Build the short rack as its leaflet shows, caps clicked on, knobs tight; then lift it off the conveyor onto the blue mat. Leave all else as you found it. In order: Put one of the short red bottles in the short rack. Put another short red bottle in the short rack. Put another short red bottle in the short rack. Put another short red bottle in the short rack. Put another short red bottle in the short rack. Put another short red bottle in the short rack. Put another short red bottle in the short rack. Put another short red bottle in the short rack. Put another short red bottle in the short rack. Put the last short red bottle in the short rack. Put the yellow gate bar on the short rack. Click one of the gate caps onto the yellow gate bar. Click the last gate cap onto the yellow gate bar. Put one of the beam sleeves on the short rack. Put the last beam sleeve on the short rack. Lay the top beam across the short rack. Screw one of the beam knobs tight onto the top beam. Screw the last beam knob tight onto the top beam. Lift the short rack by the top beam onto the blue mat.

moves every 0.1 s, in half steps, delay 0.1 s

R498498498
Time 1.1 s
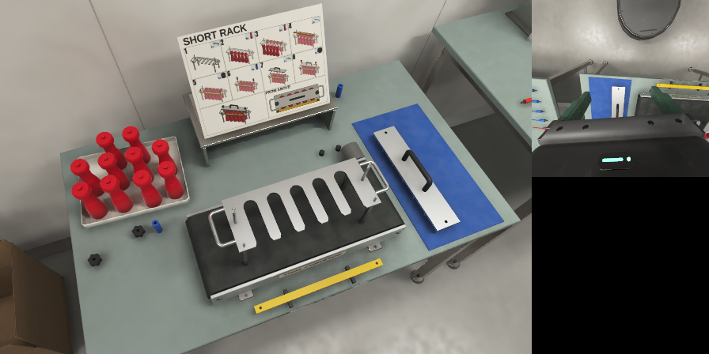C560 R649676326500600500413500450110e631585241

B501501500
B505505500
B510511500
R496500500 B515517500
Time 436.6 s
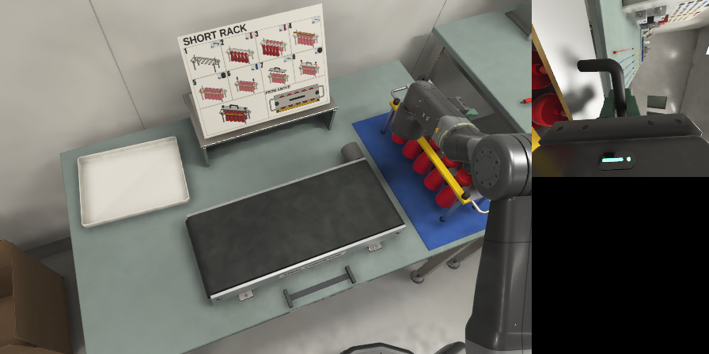C560 R641706415589530534528405511016e596624323

R495500493
R497496494
R499494494
R498490496
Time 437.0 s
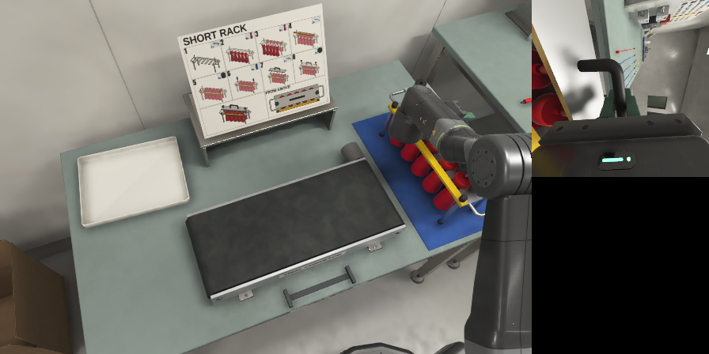C560 R641709415589530534528405512016e596626324

R496488496
R496486496500502504500
hold
R497484494500500502500
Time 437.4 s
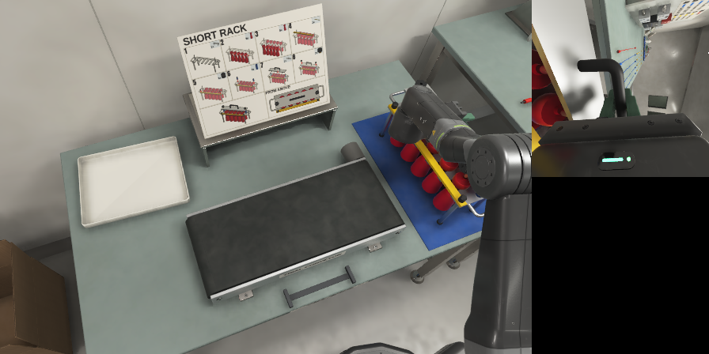C560 R641710415589531533529405511016e596627324

hold
hold
hold
hold
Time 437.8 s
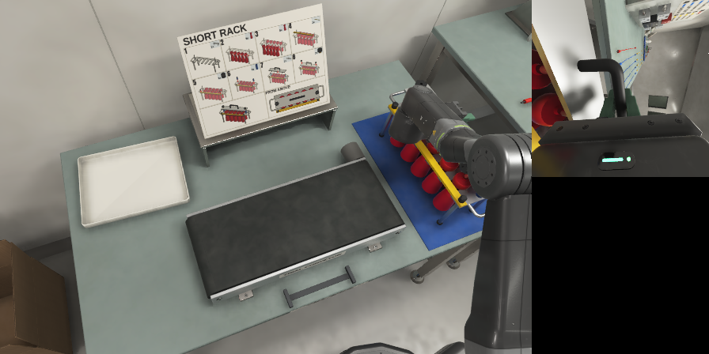C560 R641710414589531533529405512016e596626324

hold
R496484496
hold
R496488496
R496492496
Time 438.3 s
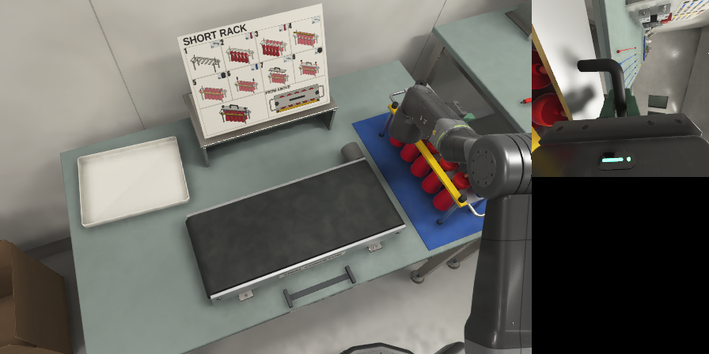C560 R641709415589531533529405512016e596626324

R496494496
R496490496
R496492496
R496494498
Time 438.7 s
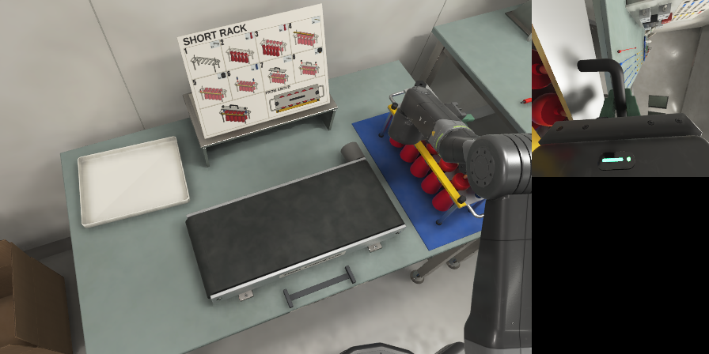C560 R641711414589531534529405511016e596627325

hold
R496496500
hold
hold
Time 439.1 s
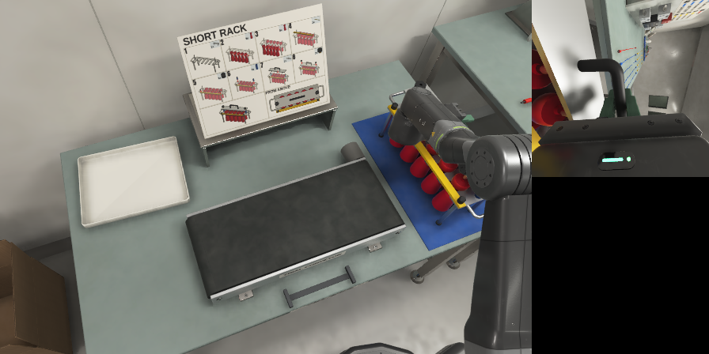C560 R641711414589531534529405511016e596627325

hold
R498498500
R498500500
R498502500
R498504500
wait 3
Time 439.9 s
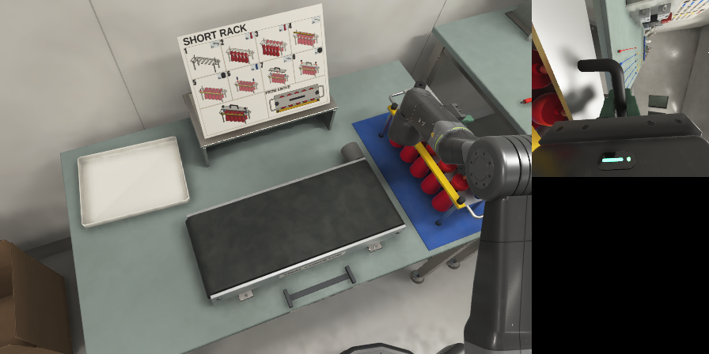C560 R641711414589531534529405511016e596628325

R502514502500500500520
hold
hold
hold
hold
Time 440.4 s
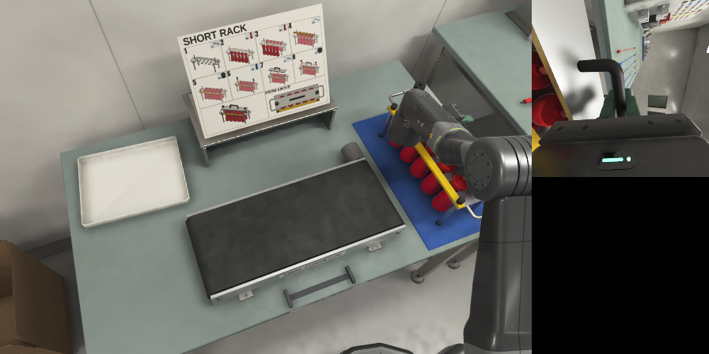C560 R641711414589530534528405510019e595628326

hold
hold
hold
hold
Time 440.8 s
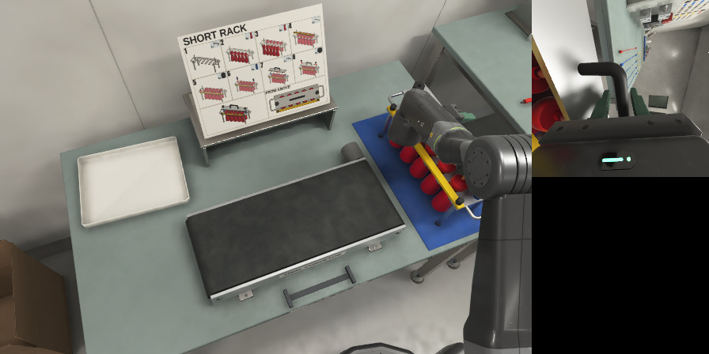C560 R641713415589531534529405511036e596629326

hold
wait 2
R496496496
R494496495
hold
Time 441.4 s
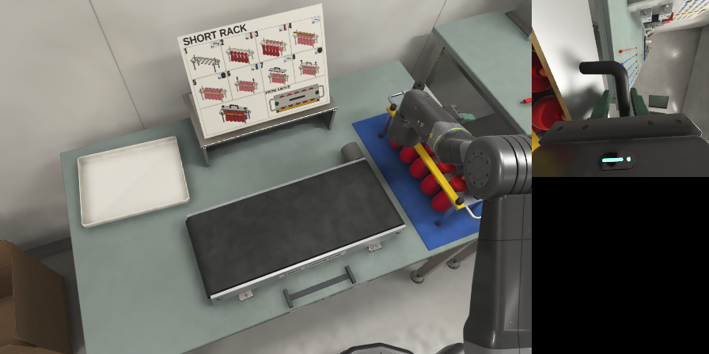C560 R641713414589531534529405511036e596629326

hold
hold
R493492493
R483488490
R477484489
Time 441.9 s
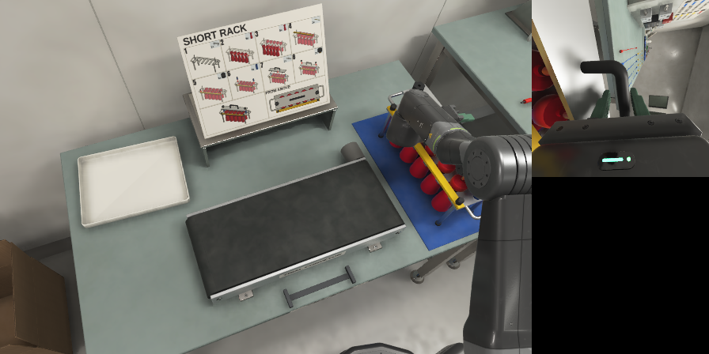C560 R640712414589531534529405511036e595629326

R473484489
R463482486
R454480481
R450478475
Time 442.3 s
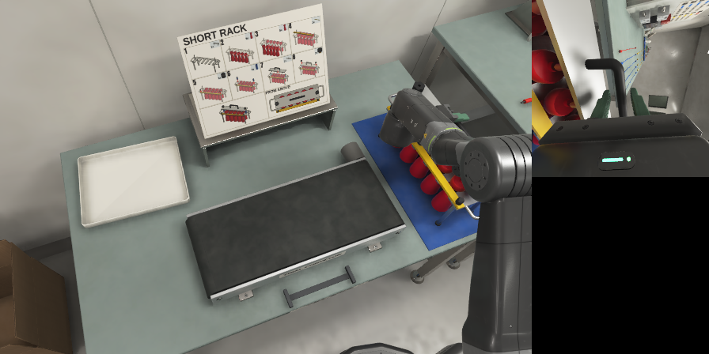C560 R634709412589531534529405511036e592626324

R450478475
R452472477
R454470481
R460462482
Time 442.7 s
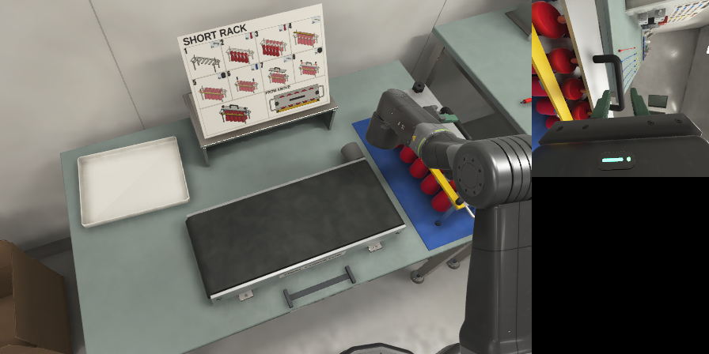C560 R623705407589531534529405511036e586622319

R462454482
R467444486
R471438491
R475436493
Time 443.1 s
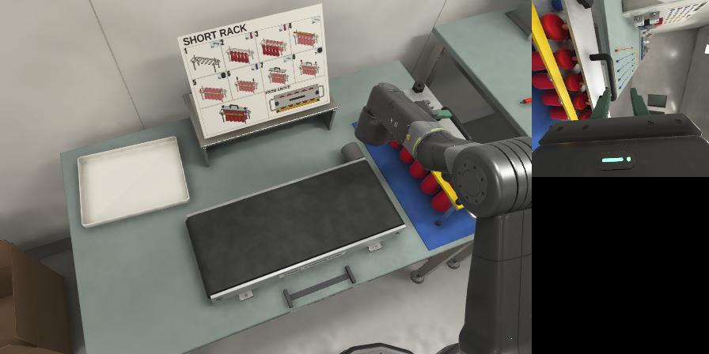C560 R615695404589531534529405511036e583616314

R475438493
R477448491
R481460492
R487472493
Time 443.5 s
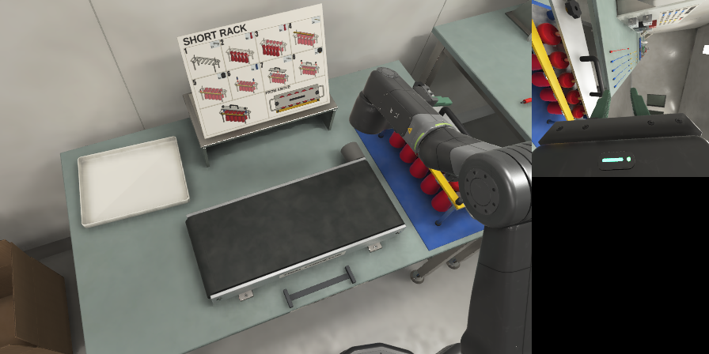C560 R609683403589531534529405511036e582611308

R492480495
R496488496
hold
hold
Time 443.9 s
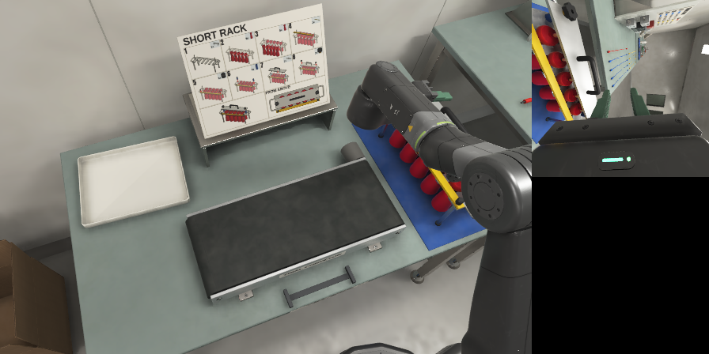C560 R607678402589531534529405511036e581609306

hold
hold
hold
hold
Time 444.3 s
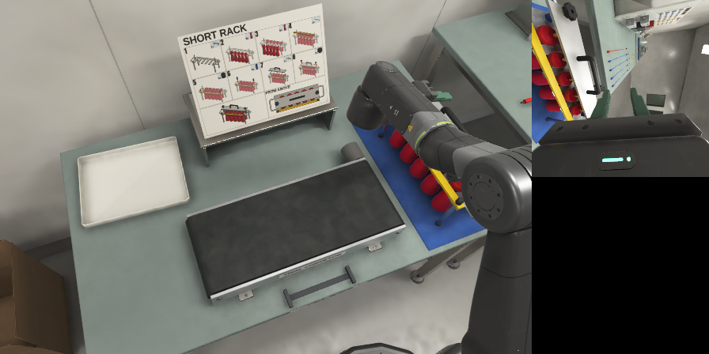C560 R607678402589531534529405511036e581609306

hold
hold
hold
hold
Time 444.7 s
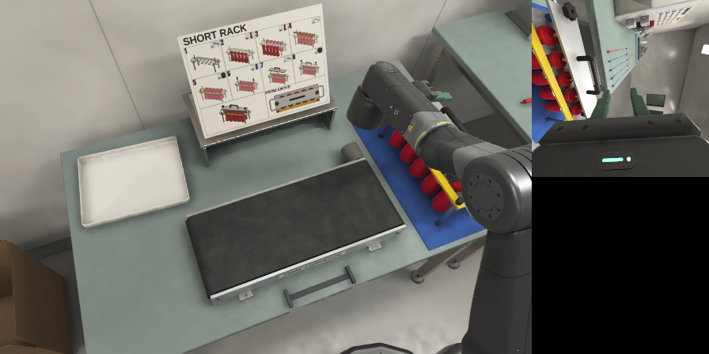C560 R607678402589531534529405511036e581609306

done
